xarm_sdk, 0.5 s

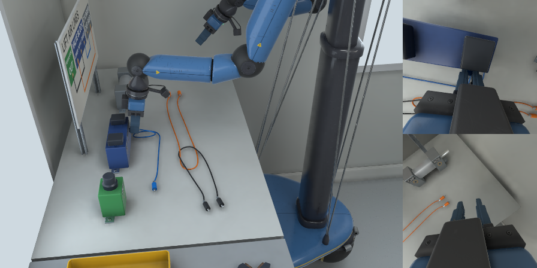R 352 -207 186, 58 -21 -79, -34 -94 0, 30. L 559 207 53, 18 2 -98, 13 -99 0, 13. Base. Camera 278 1313 810, 5 -82 -58, -100 -4 -3
right.set_servo_cartesian([352.0, -207.5, 185.9, -179.9, -37.9, -19.8])
right.set_gripper_position(268)
left.set_servo_cartesian([559.0, 207.0, 52.8, -180.0, -10.4, 7.6])
left.set_gripper_position(113)
base.move(0.0, 0.0, 0.0)

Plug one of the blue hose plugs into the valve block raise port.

right.set_servo_cartesian([351.5, -207.8, 186.0, -179.9, -38.0, -19.8])
left.set_servo_cartesian([557.2, 206.6, 52.6, -180.0, -9.9, 7.6])
left.set_gripper_position(253)
base.move(-0.4, -0.1, 0.0)
